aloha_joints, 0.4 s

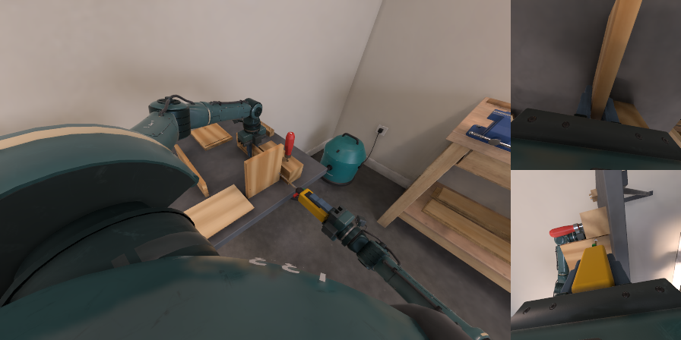R joints 46 12 -88 63 10 32 -52, 462 148 45, 18 98 0, 1 0 -100, 42. L joints 67 54 -82 56 84 -74 -98, 522 478 28, 0 1 -100, 98 -18 0, 15. Torso joints 436. Base. Head 43 46. Camera 86 52 545, 51 48 -72, 68 -73 0
[1.175, 0.940, -1.424, 0.977, 1.470, -1.296, -1.716, 0.13, 0.806, 0.215, -1.537, 1.104, 0.176, 0.558, -0.907, 0.38, 0.436, 0.000, 0.000, 0.000, 0.750, 0.801]

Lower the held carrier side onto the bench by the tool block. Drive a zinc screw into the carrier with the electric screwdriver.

[1.153, 0.918, -1.429, 0.944, 1.478, -1.276, -1.738, 0.00, 0.808, 0.185, -1.539, 1.089, 0.177, 0.535, -0.902, 0.29, 0.435, 0.000, 0.000, 0.000, 0.750, 0.800]
